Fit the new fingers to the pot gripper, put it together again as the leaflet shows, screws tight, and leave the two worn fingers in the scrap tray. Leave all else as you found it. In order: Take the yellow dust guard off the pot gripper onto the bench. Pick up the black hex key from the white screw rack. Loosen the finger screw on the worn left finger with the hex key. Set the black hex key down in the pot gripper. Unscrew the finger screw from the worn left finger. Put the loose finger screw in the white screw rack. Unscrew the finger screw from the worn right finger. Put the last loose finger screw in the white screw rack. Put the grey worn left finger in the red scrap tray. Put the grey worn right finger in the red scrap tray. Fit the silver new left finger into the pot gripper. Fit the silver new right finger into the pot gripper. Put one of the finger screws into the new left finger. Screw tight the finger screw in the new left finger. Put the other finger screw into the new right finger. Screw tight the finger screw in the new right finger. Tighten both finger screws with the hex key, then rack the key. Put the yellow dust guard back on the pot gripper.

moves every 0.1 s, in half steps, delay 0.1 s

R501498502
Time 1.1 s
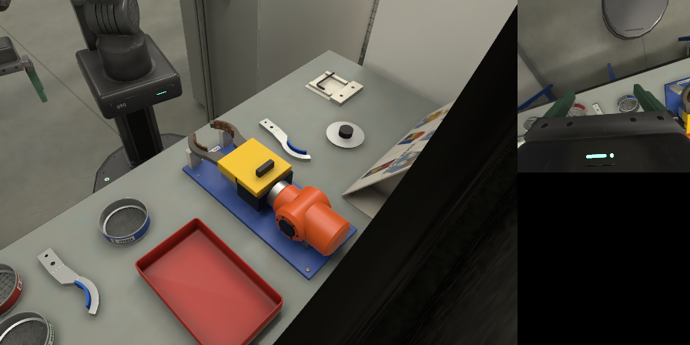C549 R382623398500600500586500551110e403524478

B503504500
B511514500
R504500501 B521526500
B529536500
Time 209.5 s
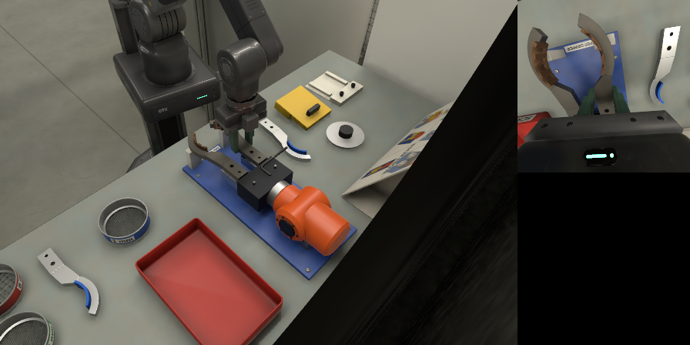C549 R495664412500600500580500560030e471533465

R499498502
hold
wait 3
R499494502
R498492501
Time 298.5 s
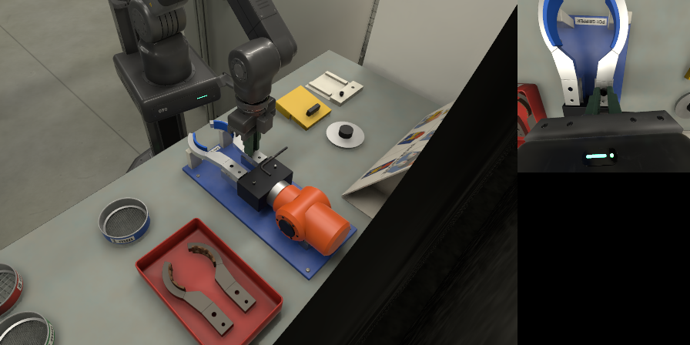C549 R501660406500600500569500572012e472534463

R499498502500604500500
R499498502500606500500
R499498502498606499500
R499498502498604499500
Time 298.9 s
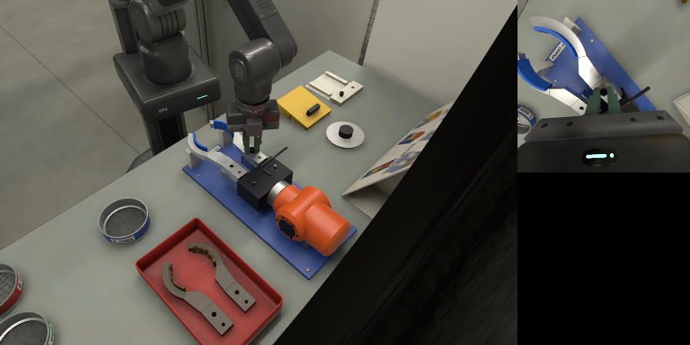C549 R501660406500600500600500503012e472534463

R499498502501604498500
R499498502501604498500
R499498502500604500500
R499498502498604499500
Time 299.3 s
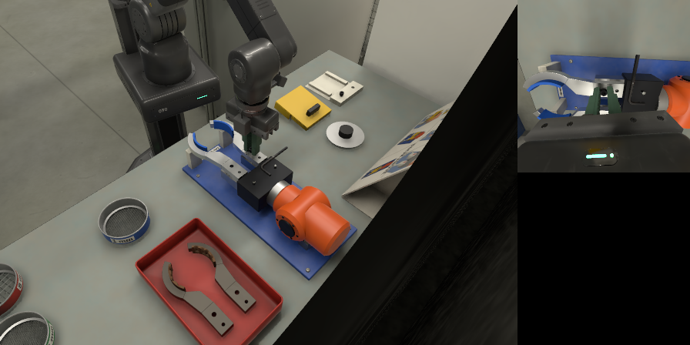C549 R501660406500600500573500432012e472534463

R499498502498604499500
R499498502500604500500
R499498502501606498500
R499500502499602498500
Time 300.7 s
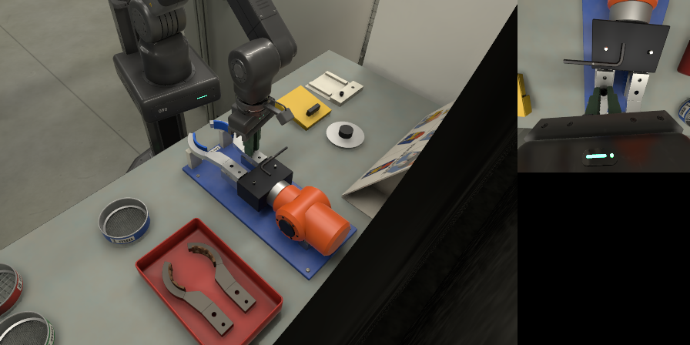C549 R501660406499600500441499419012e472534463

hold
hold
hold
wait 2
R498500501500478500500
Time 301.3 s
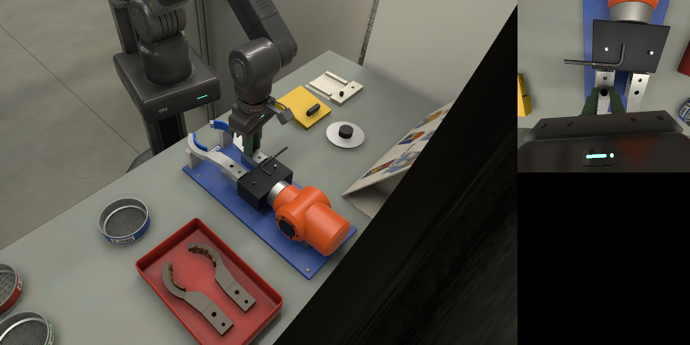C549 R502660406499600500441499419020e472534463

R499500502500452500500
R499498502500426500500
R499498502500406500500
R498498501500398500500
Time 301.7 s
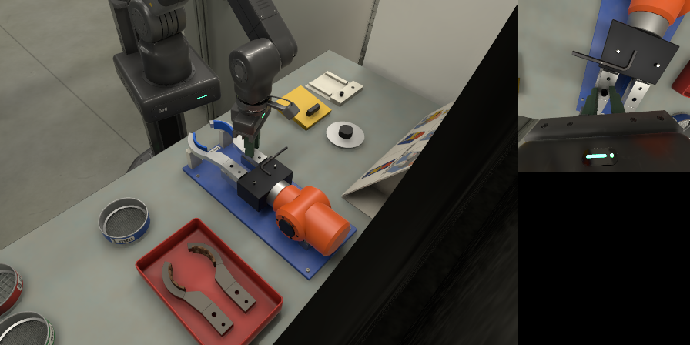C549 R502660406499600499470499405020e472534463

R498498501500396500500
R498498501500396500500
R499498502500396500500
R499500502500396500500
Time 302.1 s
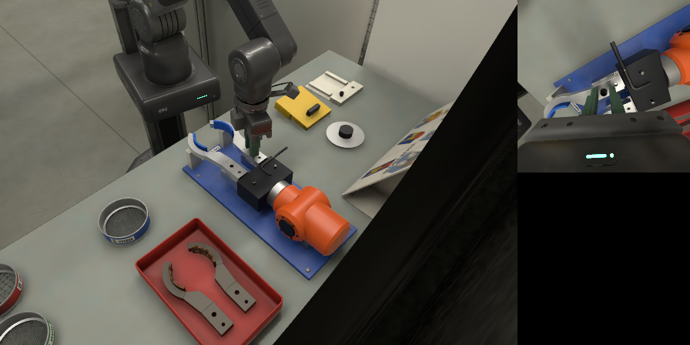C549 R501660406500600499545499411020e472534463

R499500502500396500500
R498498501500396500500
R498498501500394500500
R498498501500394500500
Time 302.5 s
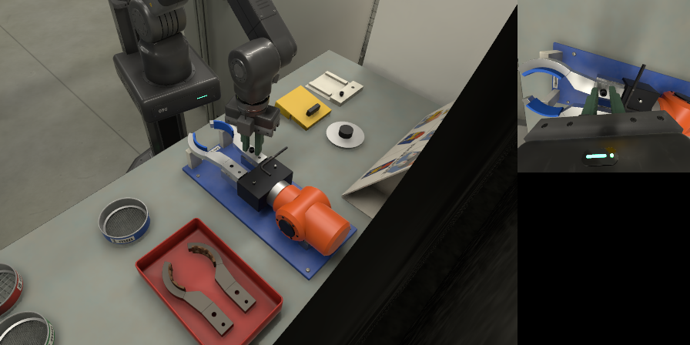C549 R501660406500600499595499468020e472534463

R498500501500396500500
R499500502499396502500
R499498502499396502500
R499498502500396500500
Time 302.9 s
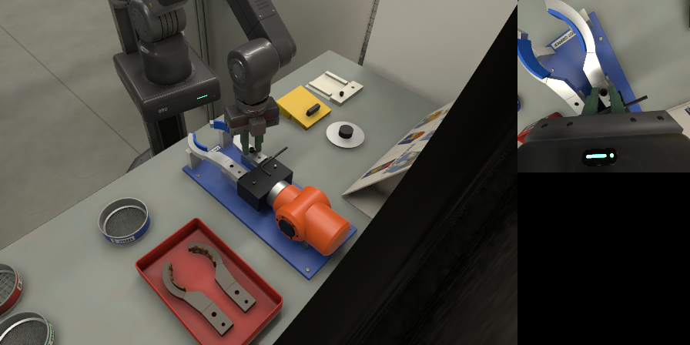C549 R501660406500600500590500544020e472534463

R498498501500396500500
R498498501500396500500
R499498502500396500500
R499498502500396500500
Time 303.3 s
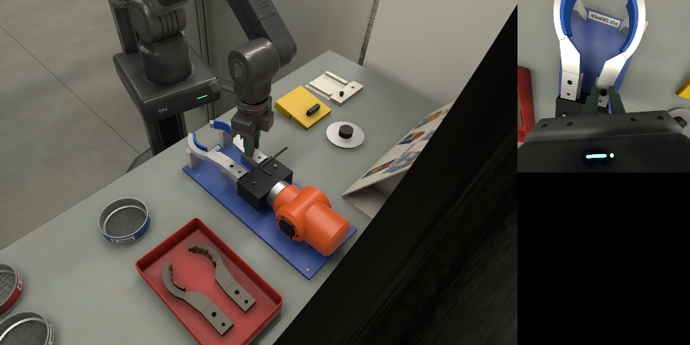C549 R501660406500600500533500594020e472534463

R498500501500394500500
R498500501500394500500
R499498502500396500500
R499498502500396500500
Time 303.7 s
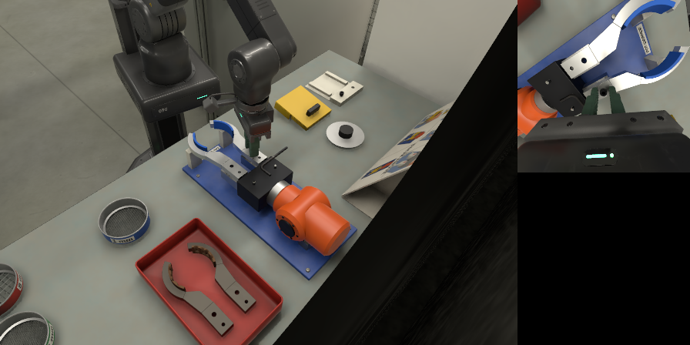C549 R501660406500600501457500590020e472534463

R498498499498396499500
R498498499498396499500
R499498502500396500500
R499500502500396500500
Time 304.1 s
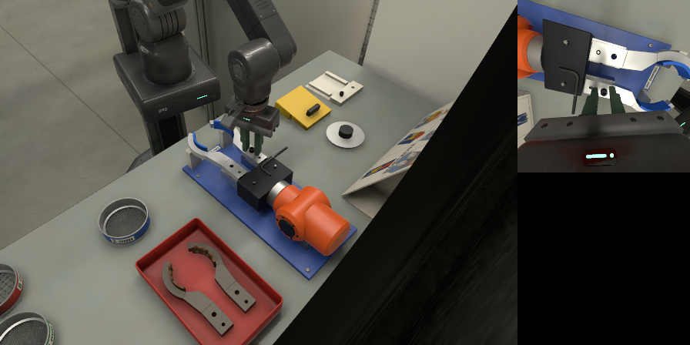C549 R501660406500600500403500525020e472534463

R498500501500398500500
R498498501500416500500
R499498502500440500500
R499498502500468500500
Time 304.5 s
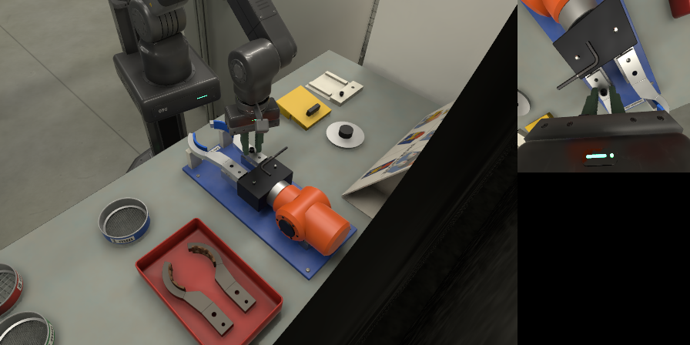C549 R502660406500600500409500459020e472534463

hold
hold
R498498501498500499496
hold
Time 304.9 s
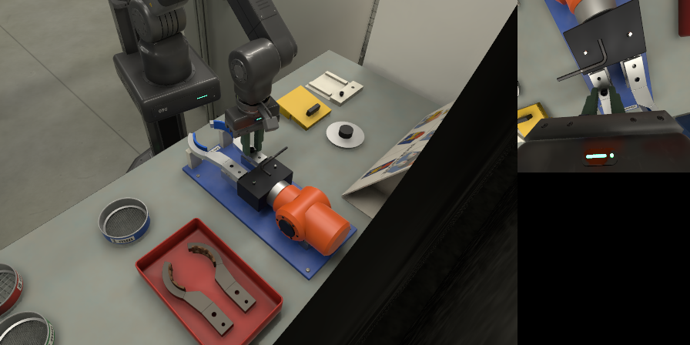C549 R502660406499600500413500451020e472534463

hold
R499500502500500500496
R499500502500500500496
R499498502500500500496
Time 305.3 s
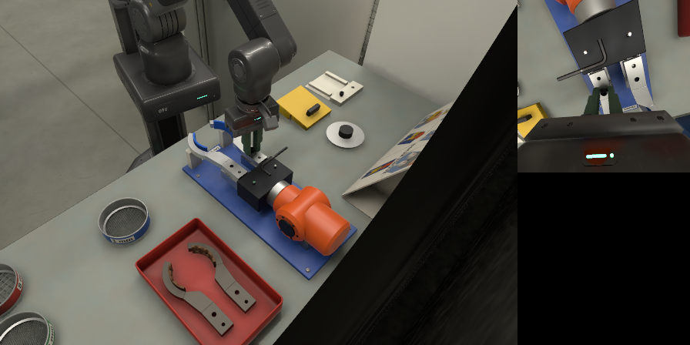C549 R502660406500600499413499451015e472534463

R499498502500500500497
hold
R499498502500500500497
R499498502500500500497
R499498502500500500497
R499498502501500498497
R499498502501500498497
R499498502500502500497
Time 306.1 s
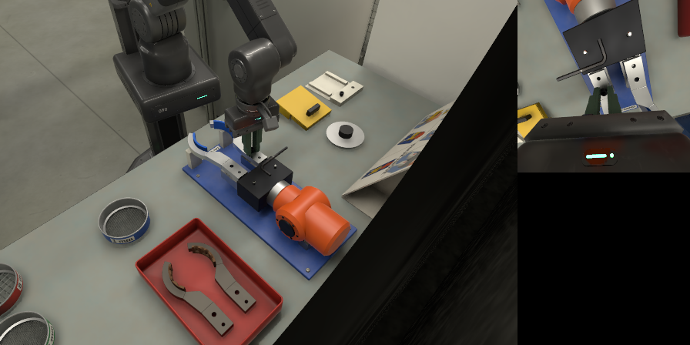C549 R501660406500600500413499451012e472534463

R499498502500502500497
R499498502500500500497
R499498502500502500497
R499498502500522500497
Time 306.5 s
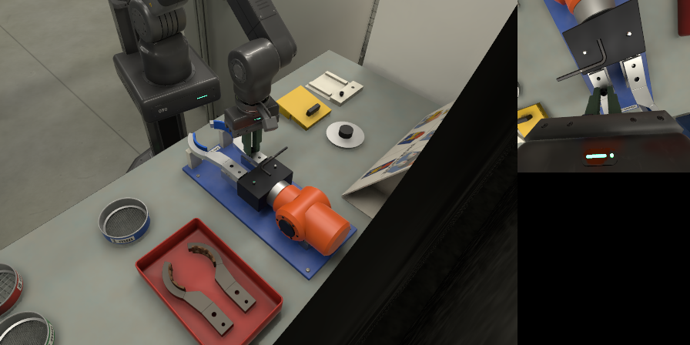C549 R501660406499600500413499451012e472534463

R499498502500546500497
R499498502500572500497
R499498502500592500497
R499498502498602499497
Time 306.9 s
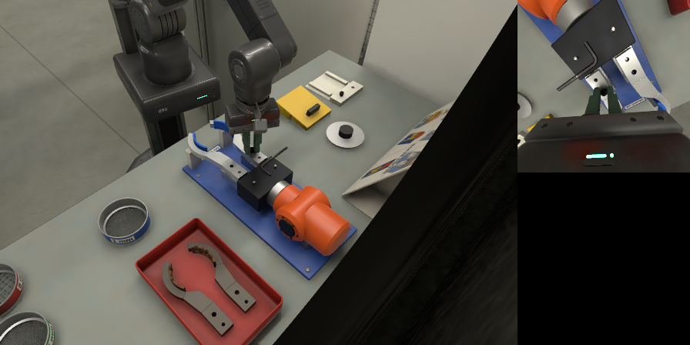C549 R501660406499600500402499481012e472534463

R499498502498604499497
R499498502500604500505
R499498502501604498500
R499498502501606498500
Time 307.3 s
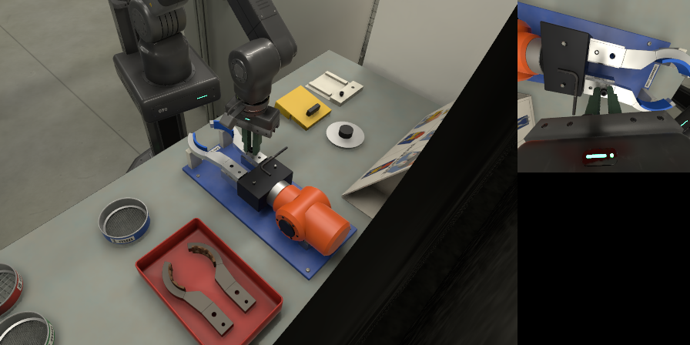C549 R501660406499600500416499555012e472534463

R499498502500606500500
R499498502500604500500
R499498502500604500500
R499498502500604500500
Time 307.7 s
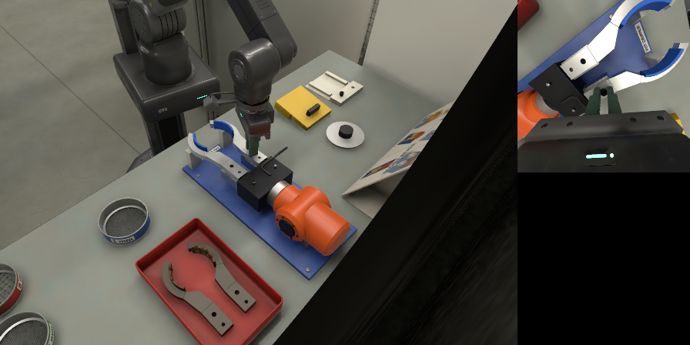C549 R501660406500600500479500598012e472534463

R499498502500604500500
R499498502500604500500
R499498502498606499500
R499498502498606499500
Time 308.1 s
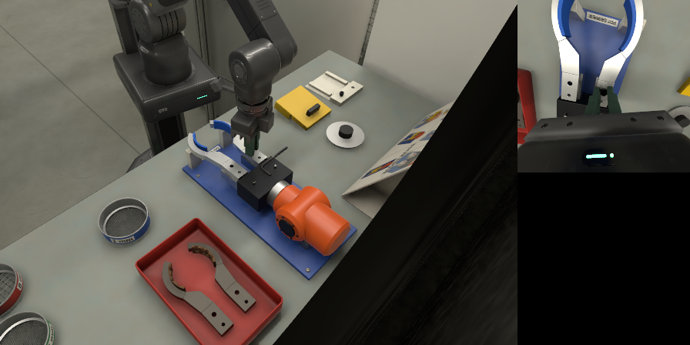C549 R501660406500600500554500584012e472534463

R499498502501604498500
R499498502501604498500
R499500502500604500500
R499500502500604500500
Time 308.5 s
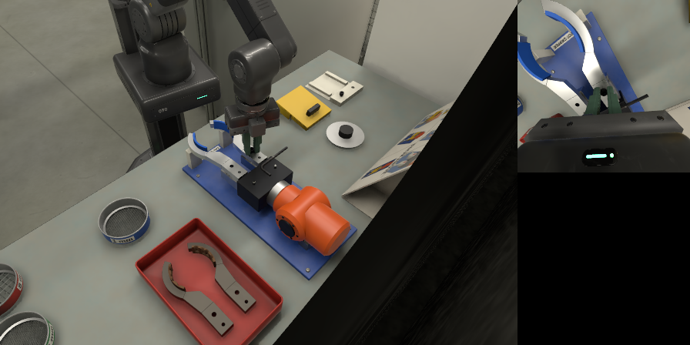C549 R501660406500600500598500522012e472534463

R499500502501604498500
R499500502499604498500
R499500502498606499500
R499500502500606500500
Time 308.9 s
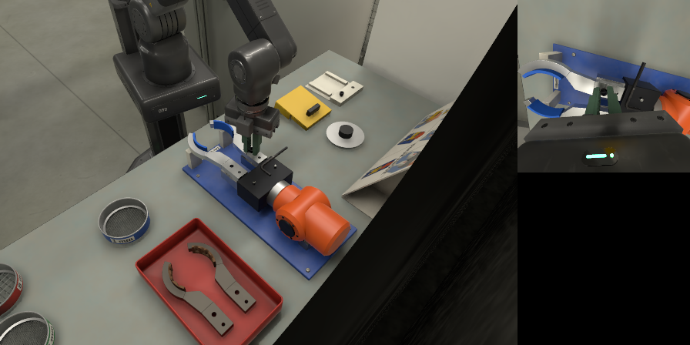C549 R501660406500600499585500447012e472534463

R499500502501604498500
R499500502501604498500
R499500502500604500500
R499500502500604500500
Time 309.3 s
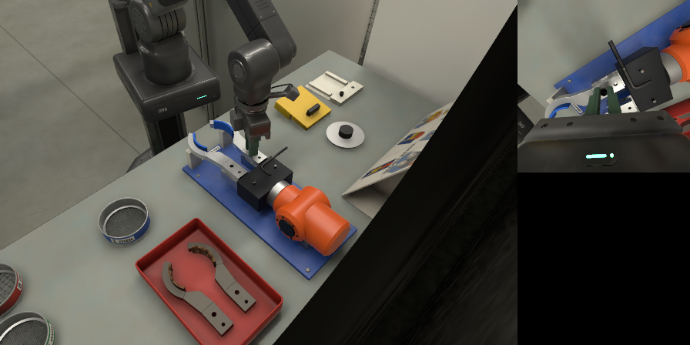C549 R501660406500600500523500403012e472534463

R499500502500602500500
R499500502500584500500
R499500502498560499500
R499500502498532499500
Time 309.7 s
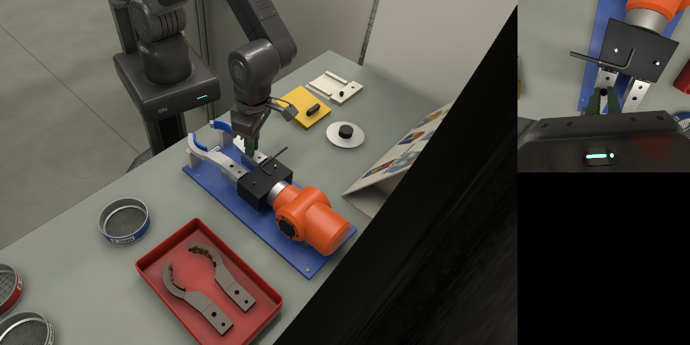C549 R501660406499600500454500411012e472535462

hold
hold
R499498502500500500514
R499498502500500500508
hold
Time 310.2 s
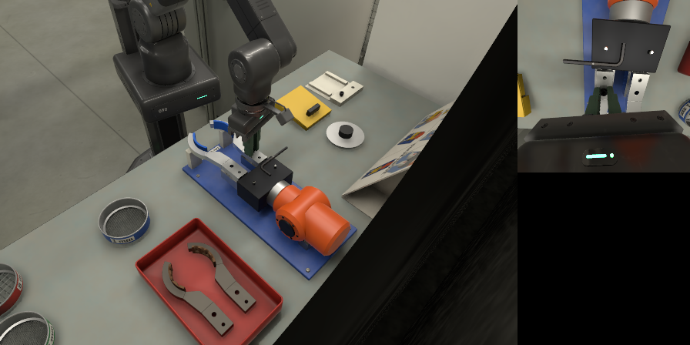C549 R501660406499600499441499419012e472534463

hold
hold
hold
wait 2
R499500502500478500500
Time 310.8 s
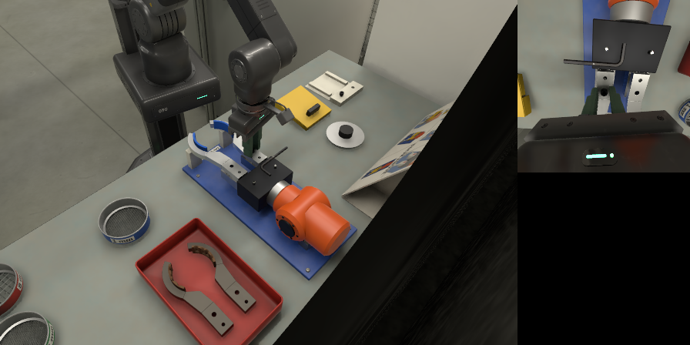C549 R502660406499600499441499419020e472534463

R499500502500452500500
R498498501500426500500
R498498501500408500500
R498498501500398500500
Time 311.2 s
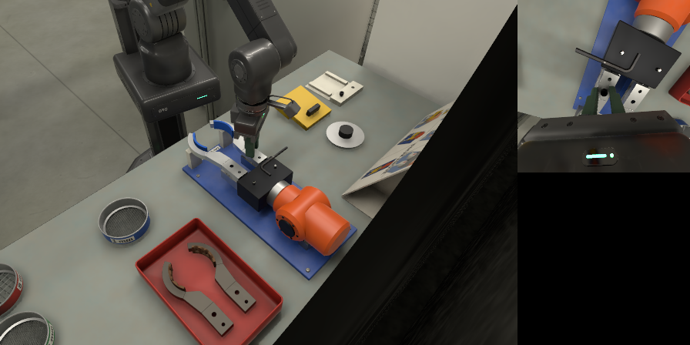C549 R502660406500600499479499402020e472534463

R499498502500396500500
R499498502500396500500
R499500502500396500500
R498500501500394500500
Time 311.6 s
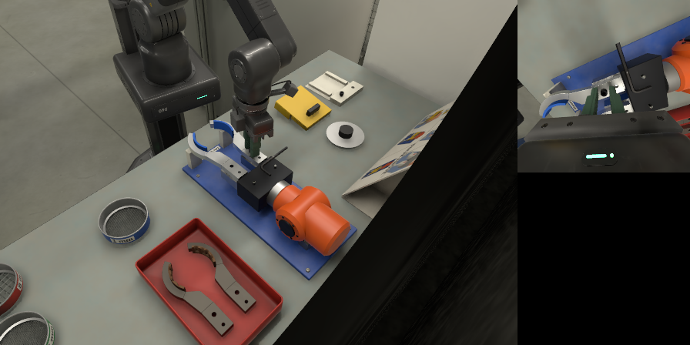C549 R502660406500600499553499415020e472534463

R498498501500394500500
R498498501500396500500
R499500502500396500500
R499500502499396502500
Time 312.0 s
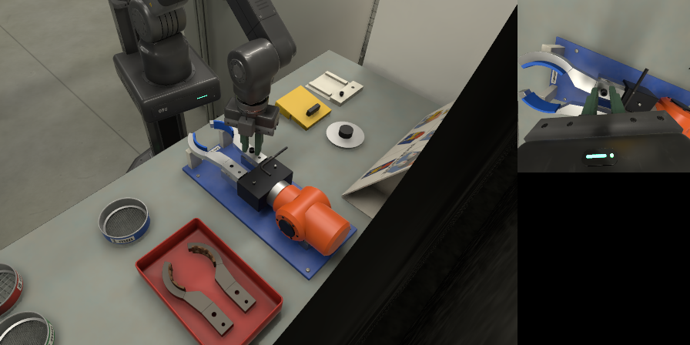C549 R501660406501600499597499478020e472534463

R500498500499396502500
R498498501500396500500
R498498501500396500500
R499498502500396500500
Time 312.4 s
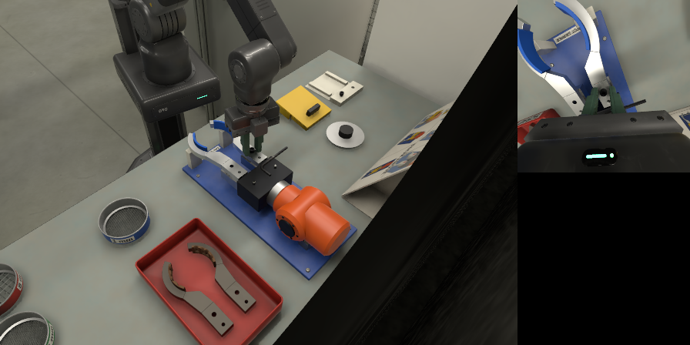C549 R501660406500600500585500552020e472534463

R499498502500394500500
R498498501500394500500
R498498501500396500500
R499498502500396500500
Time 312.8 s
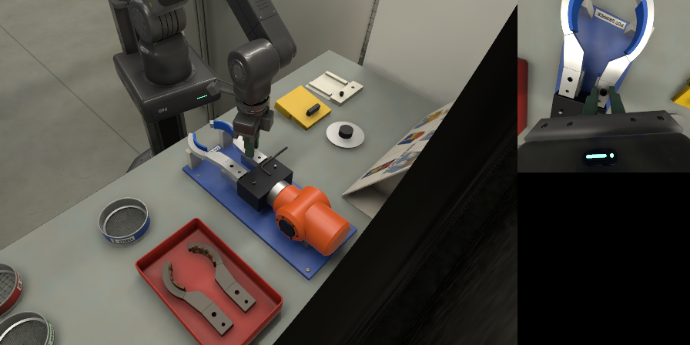C549 R501660406500600500523500597020e472534463

R499500502499396502500
R498500501499396502500
R498498501500396500500
R498498501500396500500
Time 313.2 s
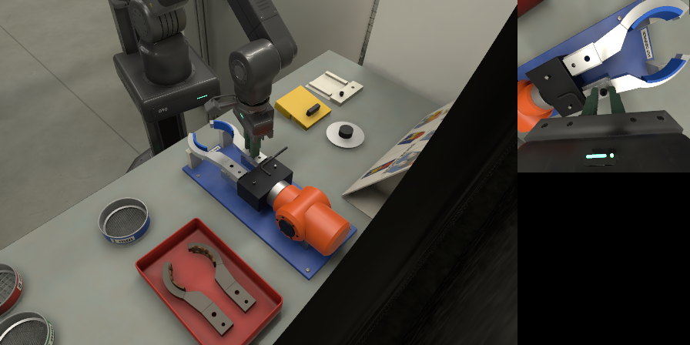C549 R501660406499600500449499586020e473535463

R499498502500396500500
R499498502500396500500
R498498499500394500500
R498498501500394500500
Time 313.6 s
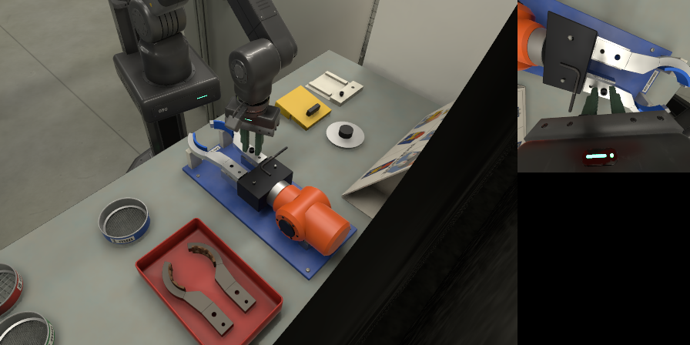C549 R501660406499600500403499525020e473534463

R499500502500400500500
R499500502501418498500
R499498502501440498500
R498498501500468500500
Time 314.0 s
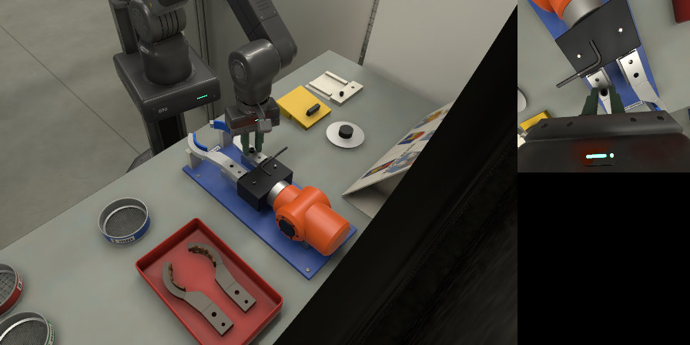C549 R502661406500600500409500459020e473535462

hold
R499500502500498500500
R499498502
hold
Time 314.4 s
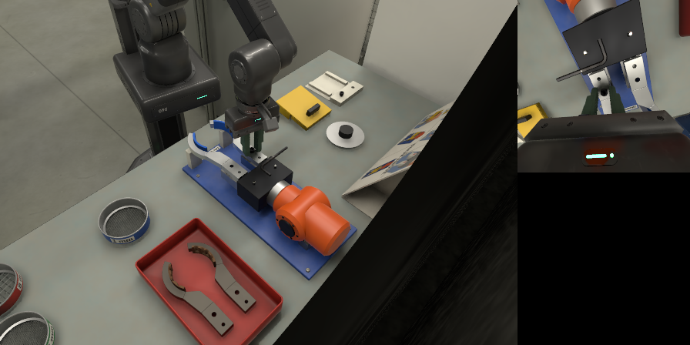C549 R502661406499600500413500451020e473535462

R498498501500502500496
hold
hold
R499498502498500499496
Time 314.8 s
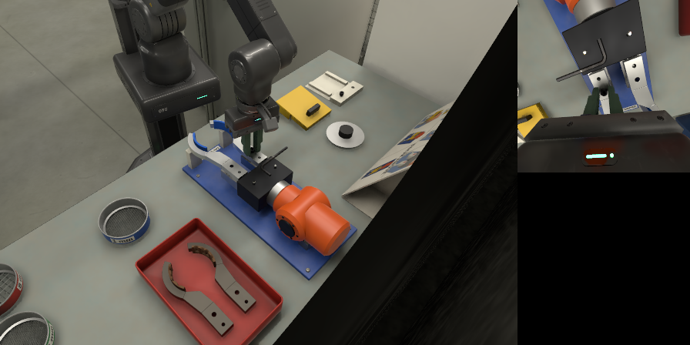C549 R501660406499600500413499451016e472534463

hold
R499498502500500500497
hold
R499498502500500500497
